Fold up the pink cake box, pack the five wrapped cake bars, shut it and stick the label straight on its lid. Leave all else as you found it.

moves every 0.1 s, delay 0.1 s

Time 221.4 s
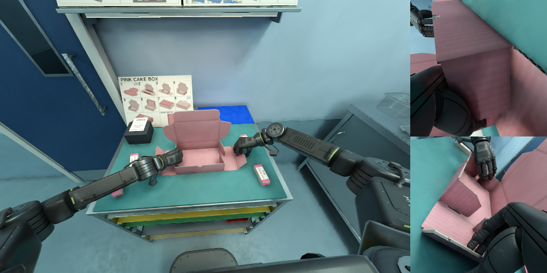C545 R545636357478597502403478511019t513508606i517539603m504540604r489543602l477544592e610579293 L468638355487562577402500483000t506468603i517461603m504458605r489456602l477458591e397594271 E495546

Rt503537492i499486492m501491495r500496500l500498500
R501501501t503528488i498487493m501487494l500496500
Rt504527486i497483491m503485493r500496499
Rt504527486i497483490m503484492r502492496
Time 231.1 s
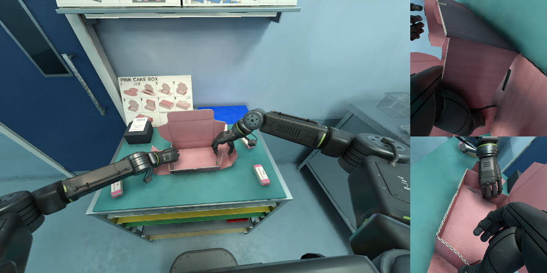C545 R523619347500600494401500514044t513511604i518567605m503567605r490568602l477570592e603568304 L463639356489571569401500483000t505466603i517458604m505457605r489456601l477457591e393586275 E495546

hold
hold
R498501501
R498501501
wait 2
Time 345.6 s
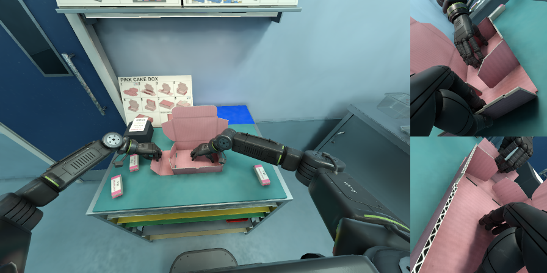C545 R501642352498600508401497517081t513488602i518589604m503590605r490590602l476588586e586588307 L447636348521597508406523474000t513471604i518462604m504459604r490457602l477457592e393586273 E495546

Rt504505500
Lt507461476m500505498
hold
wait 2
Rm500490502
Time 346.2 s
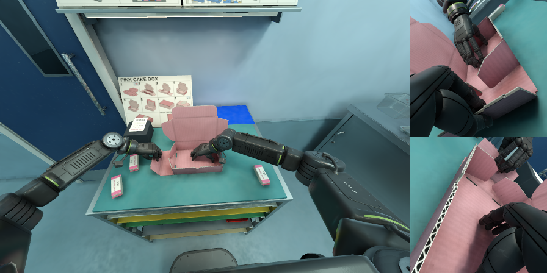C545 R501642352498600508401497517081t513489602i518589604m503590605r490590602l476588586e586588307 L446636348521597508406523474000t513471604i518462604m504459604r490457602l477457592e393586273 E495546

Rt503505501
Rm500489503
Rt504506502
hold
hold
Rm501489502
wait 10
Rt503505501 Lt508461476i497519488m500504498l502506497
hold
hold
hold
hold
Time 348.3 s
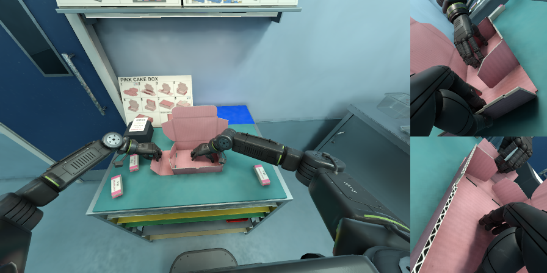C545 R501642352498600508401497517081t513489602i518589604m503590605r490590602l476588586e586588306 L447636348521597508406523474000t513471604i518462604m503458604r490457602l476457592e393586273 E495546

hold
Rm500488502 L501495501499498502500
L503490501498498504500
L506484502497498508500
L510480502496499511500
L516477502495499514500
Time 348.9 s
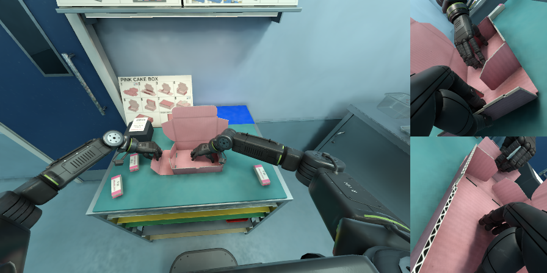C545 R501642351498600508401497517081t513488602i518589604m503590605r490590602l476588586e586588306 L448633348516598506405517474000t513471604i518462604m503459604r490457602l477457592e393583275 E495546

L521476502495499517500i497518489m500503499
Rm501489502 L527476503494498520500
L531478503493498523500t508460475m500502499r500504498e520478535
L534479504493498523500i497517490e526477539
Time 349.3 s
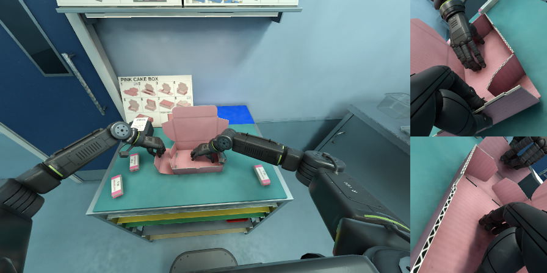C546 R501642351498600508401497517081t514489602i518589604m504588605r490590602l476588586e587588306 L453627348497600500404498474000t513472605i517464603m503459604r490458602l477457592e396578282 E495546

L536481504494498523500i497516491e529474539
Rm501494504 L534484504495498520500t506459475i497519488m501507495r501505498l500504499e530473537
Rm501498504 L530487505497498517500e528473532
Rm502501505 L523489504498498511500
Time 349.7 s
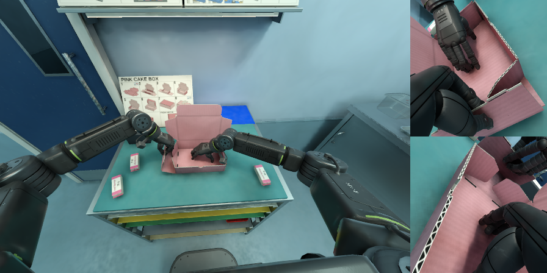C545 R501640352496599509402494517081t515492603i517589604m502581603r490590602l476588586e588588306 L461624349476597493407475474000t512474605i517464603m504461603r489458602l478456593e403572291 E495546

Rm502503505 L517490503500499506500r501505498l500505498
Rt500501500m503506505 L512491503
Rm503508505
Ri501502500m503510505
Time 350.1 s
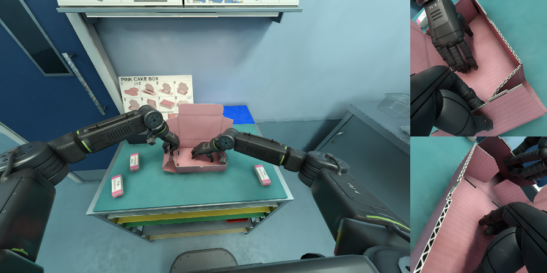C545 R501640352494599510402493517078t515493603i517588605m502579604r490590602l476588586e588588306 L464623349466593491410465474000t511474605i517465603m504462602r489459602l477456593e408568296 E495546

Rt498498500m504512504
Rt497496500m504514503
Rm504515503
Ri500501500m504516502
